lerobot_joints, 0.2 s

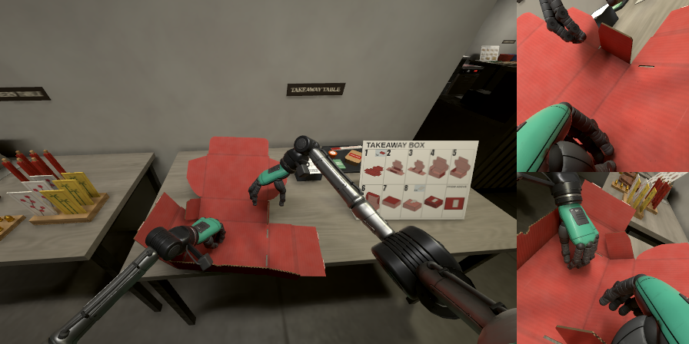R joints 49 18 -32 72 69 -90 -48, 523 -79 906, -17 1 -99, 19 98 -3, 73, tips 16 4 125, 21 91 127, 4 92 125, -13 92 122, -28 95 107. L joints 11 35 -33 109 31 -49 3, 453 98 799, 12 -8 -99, -81 57 -14, 5, tips 15 -37 124, 21 -57 125, 4 -57 125, -13 -58 122, -27 -59 109. Torso joints 300. Base. Head -5 35. Camera 116 -8 1367, 77 -7 -63, -9 -100 1
{"right_j1.pos": 49.0, "right_j2.pos": 17.8, "right_j3.pos": -31.7, "right_j4.pos": 71.5, "right_j5.pos": 69.0, "right_j6.pos": -89.8, "right_j7.pos": -48.3, "right_grip.pos": 76, "right_thumb_x.pos": 15.5, "right_thumb_y.pos": 3.7, "right_thumb_z.pos": 124.6, "right_index_x.pos": 21.0, "right_index_y.pos": 90.9, "right_index_z.pos": 126.7, "right_middle_x.pos": 4.0, "right_middle_y.pos": 92.4, "right_middle_z.pos": 125.2, "right_ring_x.pos": -12.5, "right_ring_y.pos": 92.5, "right_ring_z.pos": 121.7, "right_little_x.pos": -27.9, "right_little_y.pos": 95.1, "right_little_z.pos": 107.0, "left_j1.pos": 11.2, "left_j2.pos": 34.6, "left_j3.pos": -32.9, "left_j4.pos": 109.0, "left_j5.pos": 30.9, "left_j6.pos": -49.2, "left_j7.pos": 2.8, "left_grip.pos": 5, "left_thumb_x.pos": 15.1, "left_thumb_y.pos": -36.8, "left_thumb_z.pos": 124.2, "left_index_x.pos": 21.0, "left_index_y.pos": -56.9, "left_index_z.pos": 125.2, "left_middle_x.pos": 4.2, "left_middle_y.pos": -56.7, "left_middle_z.pos": 125.3, "left_ring_x.pos": -12.8, "left_ring_y.pos": -57.6, "left_ring_z.pos": 122.0, "left_little_x.pos": -27.5, "left_little_y.pos": -59.3, "left_little_z.pos": 109.4, "t1.pos": 299.7, "forward.pos": 0.0, "left.pos": 0.0, "turn_left.pos": 0.0, "pan.pos": -4.9, "tilt.pos": 35.1}

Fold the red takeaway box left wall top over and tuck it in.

{"right_j1.pos": 53.1, "right_j2.pos": 14.7, "right_j3.pos": -32.4, "right_j4.pos": 61.4, "right_j5.pos": 70.0, "right_j6.pos": -91.8, "right_j7.pos": -50.1, "right_grip.pos": 60, "right_thumb_x.pos": 14.5, "right_thumb_y.pos": 14.7, "right_thumb_z.pos": 124.5, "right_index_x.pos": 21.0, "right_index_y.pos": 85.9, "right_index_z.pos": 125.7, "right_middle_x.pos": 4.0, "right_middle_y.pos": 80.4, "right_middle_z.pos": 125.1, "right_ring_x.pos": -12.5, "right_ring_y.pos": 80.5, "right_ring_z.pos": 121.7, "right_little_x.pos": -27.9, "right_little_y.pos": 86.1, "right_little_z.pos": 109.0, "left_j1.pos": 11.0, "left_j2.pos": 34.1, "left_j3.pos": -33.5, "left_j4.pos": 107.1, "left_j5.pos": 30.7, "left_j6.pos": -47.8, "left_j7.pos": 2.2, "left_grip.pos": 11, "left_thumb_x.pos": 15.8, "left_thumb_y.pos": -31.8, "left_thumb_z.pos": 126.0, "left_index_x.pos": 21.1, "left_index_y.pos": -56.7, "left_index_z.pos": 125.5, "left_middle_x.pos": 4.2, "left_middle_y.pos": -57.1, "left_middle_z.pos": 125.6, "left_ring_x.pos": -12.8, "left_ring_y.pos": -57.6, "left_ring_z.pos": 122.0, "left_little_x.pos": -27.7, "left_little_y.pos": -59.5, "left_little_z.pos": 109.4, "t1.pos": 299.2, "forward.pos": 0.0, "left.pos": 0.0, "turn_left.pos": 0.0, "pan.pos": -4.9, "tilt.pos": 35.1}
